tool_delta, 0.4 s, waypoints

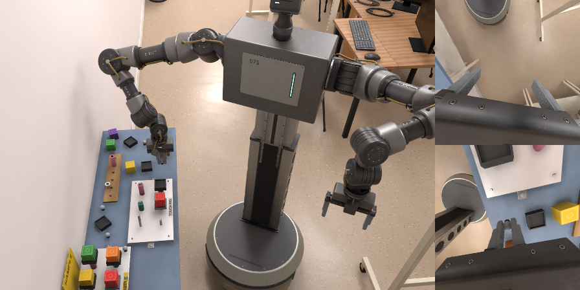R -223 1284 1220, 0 100 0, -99 0 -11, 16. L 396 988 710, 0 100 0, 93 0 -38, 110. Base. Camera 1359, 1 70 72, 100 -2 0

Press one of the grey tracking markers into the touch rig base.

R564481514500500499484 L500501500 B500500501
